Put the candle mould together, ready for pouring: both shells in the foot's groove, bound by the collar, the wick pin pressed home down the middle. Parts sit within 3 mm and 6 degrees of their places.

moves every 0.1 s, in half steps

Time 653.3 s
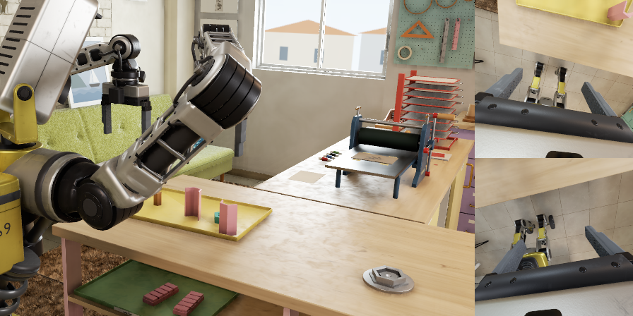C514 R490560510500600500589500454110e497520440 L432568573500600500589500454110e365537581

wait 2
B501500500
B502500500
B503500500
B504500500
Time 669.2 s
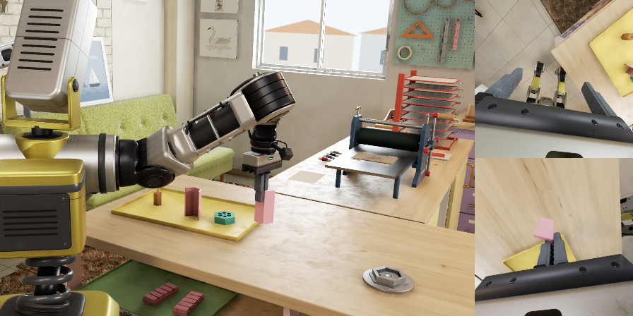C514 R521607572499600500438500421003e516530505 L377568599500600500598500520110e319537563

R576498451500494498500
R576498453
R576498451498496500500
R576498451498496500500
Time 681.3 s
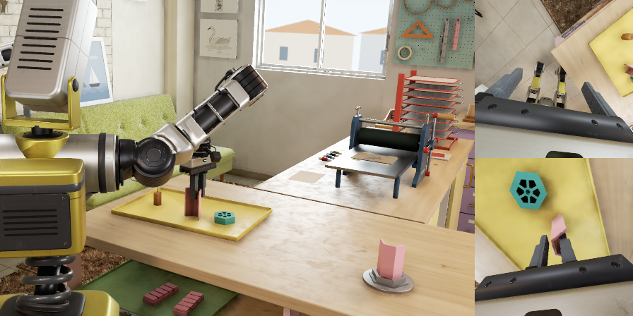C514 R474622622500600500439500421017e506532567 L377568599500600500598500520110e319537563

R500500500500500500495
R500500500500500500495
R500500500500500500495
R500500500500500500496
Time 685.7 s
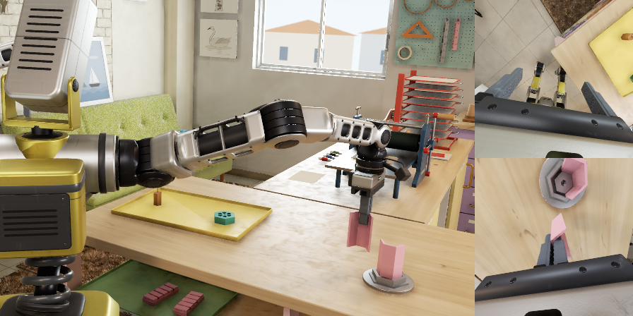C514 R583611549500600501449500414003e524544507 L377568599500600500598500520110e319537563

R570510460
R561510464
R546510469
R535510473
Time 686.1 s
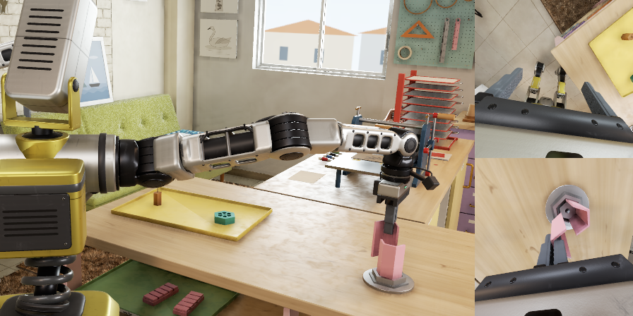C514 R594612542500600501449500414003e528551513 L377568599500600500598500520110e319537563

R521512478
R510512482
R503510484
R499508487
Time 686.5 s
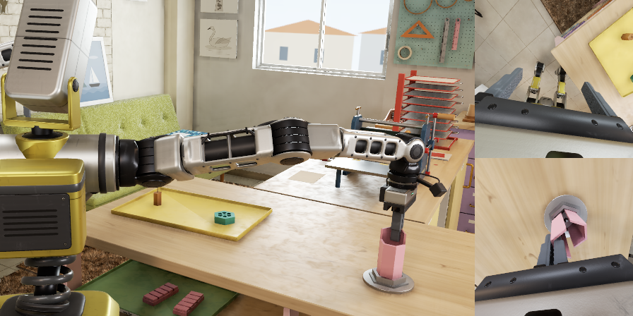C514 R597615537500600500449500414003e529554514 L377568599500600500598500520110e319537563

R496506491
R495502493
hold
hold
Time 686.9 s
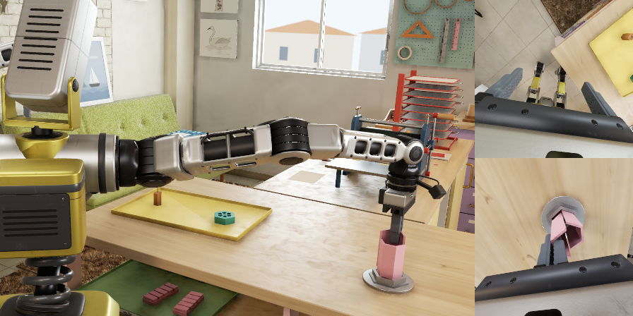C514 R596616536500600500449500414003e528553512 L377568599500600500598500520110e319537563

R500500500
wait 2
R500502498
R501502496
R503504497
R503504497
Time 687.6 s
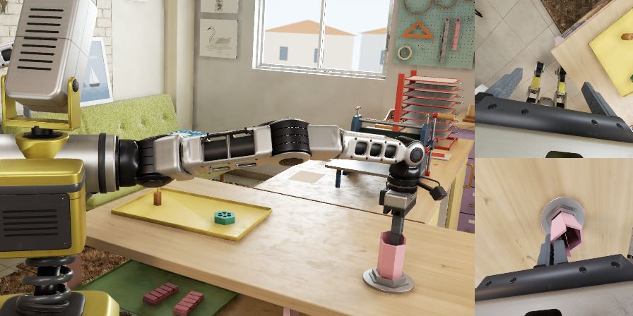C514 R596617535500600500449500414003e528554512 L377568599500600500598500520110e319537563

R500506498
R500508500
R500508500
R500506500
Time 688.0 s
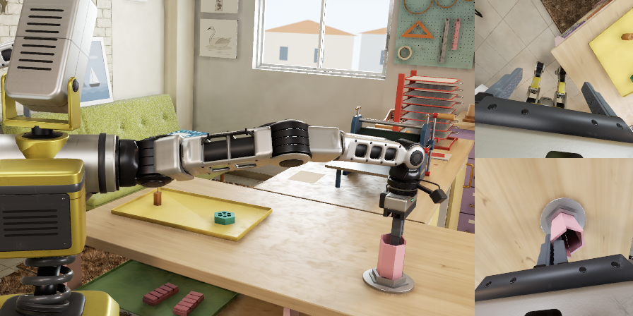C514 R597618535500600500449500414003e529554512 L377568599500600500598500520110e319537563

R500506500
R500508500
R500510500
R500508500
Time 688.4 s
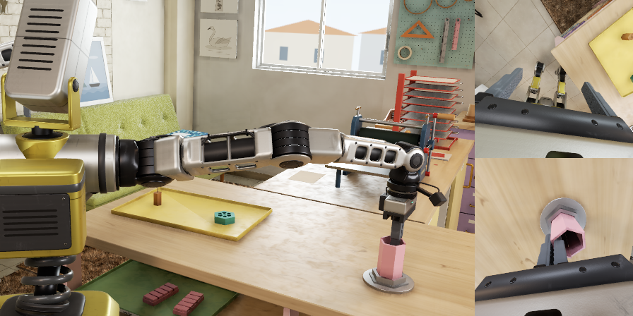C514 R596620535500600500449500414003e529555511 L377568599500600500598500520110e319537563

R500506500
R500504500
R500504500
R500504500
R500506500
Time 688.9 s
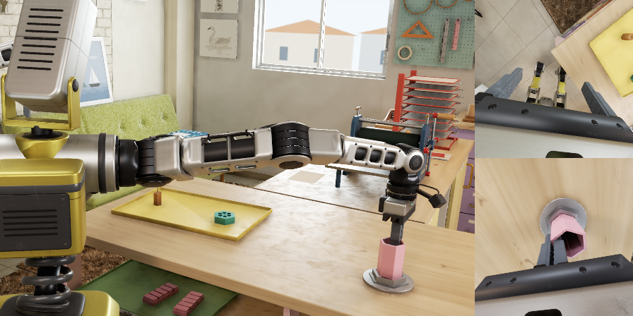C514 R596620535500600501449501414003e529555511 L377568599500600500598500520110e319537563

hold
R500500500
hold
hold
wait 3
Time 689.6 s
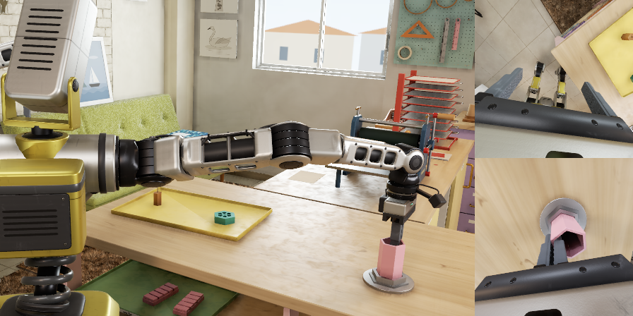C514 R596620535500600500449500414003e529555511 L377568599500600500598500520110e319537563

R500502500500500500514
hold
hold
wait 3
R500498500
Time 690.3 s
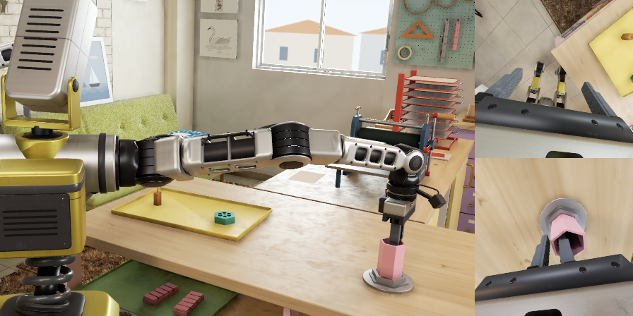C514 R596621535500600500449500414017e529555511 L377568599500600500598500520110e319537563

R500492500
R500484500
R500474498
R500464498
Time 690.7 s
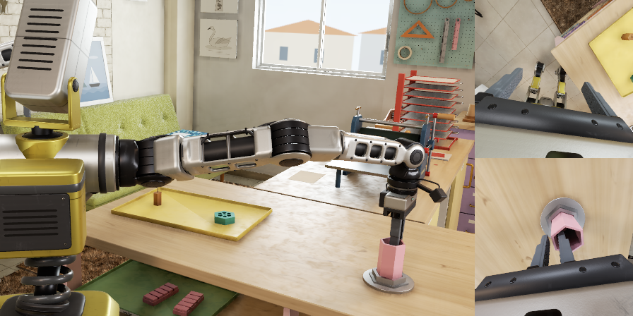C514 R596616535500600500449500414017e529554511 L377568599500600500598500520110e319537563

R500452500
R500448500
R500464500
hold
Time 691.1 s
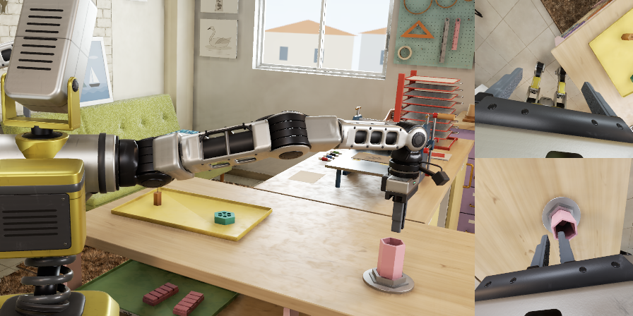C514 R596608535500600500449500414017e528550512 L377568599500600500598500520110e319537563

hold
hold
R493500505
R483498513
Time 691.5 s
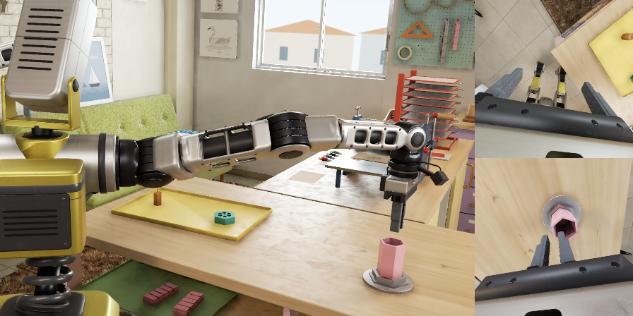C514 R595608536500600500449500414017e528550512 L377568599500600500598500520110e319537563

R471494522
R458494534
R438494548500498500500
R424494557500498502509
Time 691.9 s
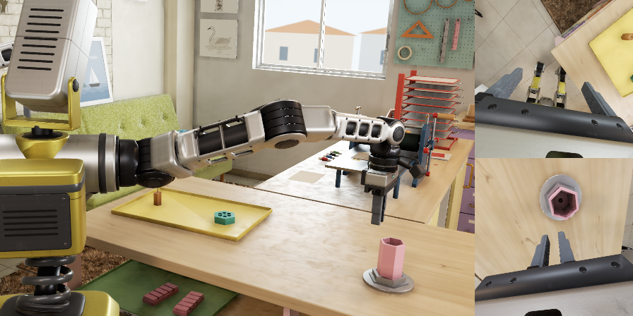C514 R584607545501600500450500414017e524544507 L377568599500600500598500520110e319537563

R419496562
R419500564502498500516
R419504562502496500500
R419506562500496502509
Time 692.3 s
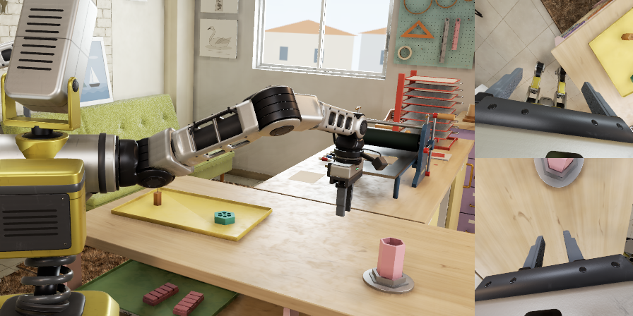C514 R569607556500600500451500413035e520537505 L377568599500600500598500520110e319537563

R421508565
R421510565500498500509
R421510563502496500500
R419510562502496502509
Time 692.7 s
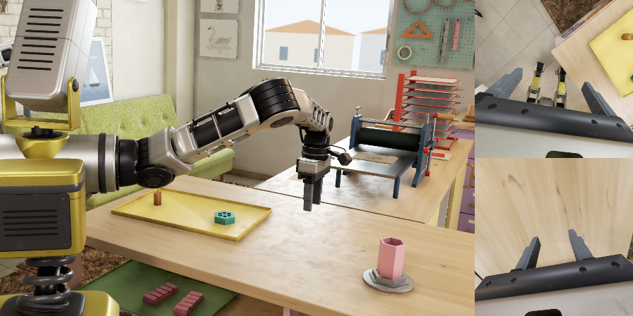C514 R550609572500600500453500412062e520534509 L377568599500600500598500520110e319537563

R419510562
R421510563500496500509
R421508561
R421508561502496500509e513514542
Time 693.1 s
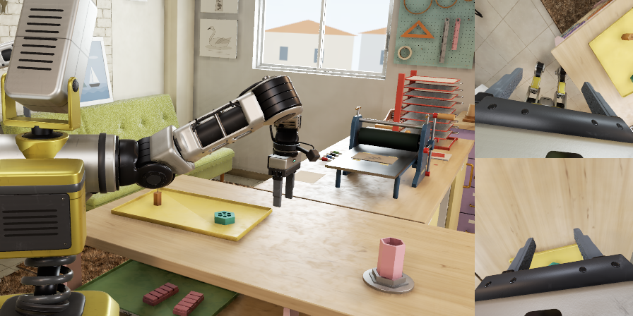C514 R532611585500600500455500411080e521533517 L377568599500600500598500520110e319537563

R421510563
R419510564500498502500
R419508564500496502500
R419508562
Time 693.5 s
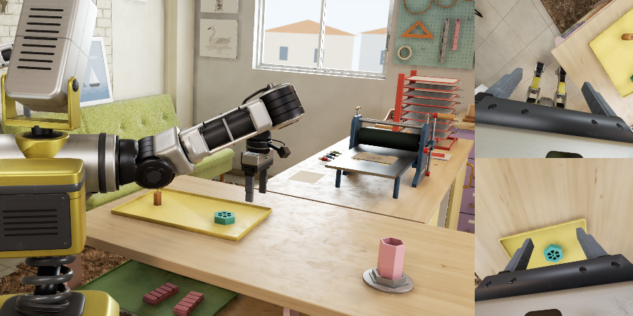C514 R515613599500600499457499410080e524538529 L377568599500600500598500520110e319537563

R419510562
R421512561500498500500
R433522553
R446532544502500500500e485506560
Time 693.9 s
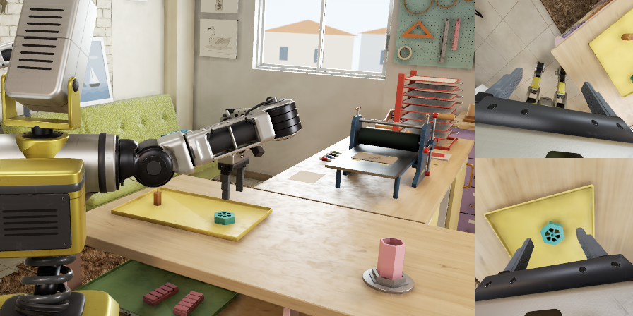C514 R499617611500600499458499409080e526548544 L377568599500600500598500520110e319537563

R458540534e475478550
R475550519e482488535
R492550507
R500538502
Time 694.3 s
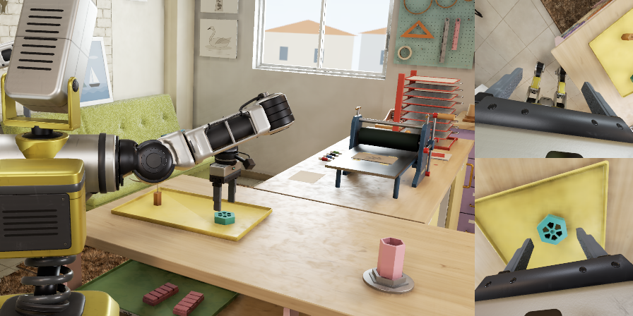C514 R495626614500600499458499409080e522546553 L377568599500600500598500520110e319537563

R500520500
R500508500
hold
hold
hold
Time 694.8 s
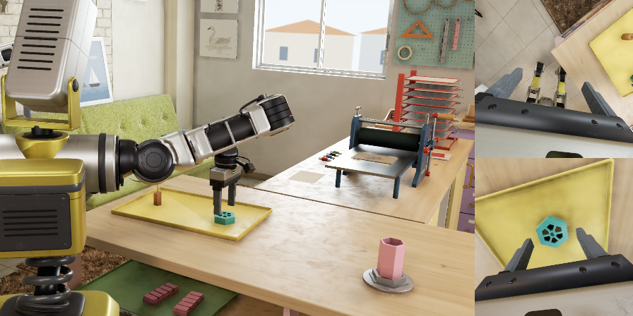C514 R495629614500600500458500409080e522547553 L377568599500600500598500520110e319537563

R500504502
R500508502500500500496
R502516502
R502524502
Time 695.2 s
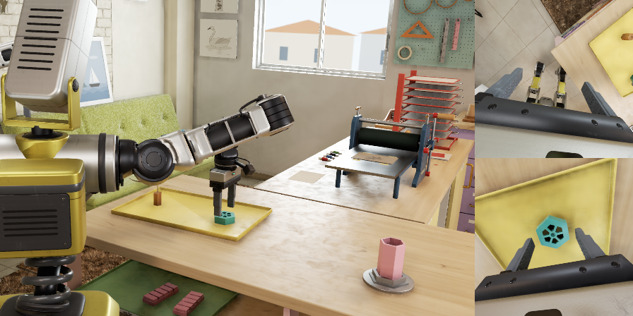C514 R495631615500600500458500409076e522547554 L377568599500600500598500520110e319537563

R502528500
R502528500500500500497
R500520500
R500512502
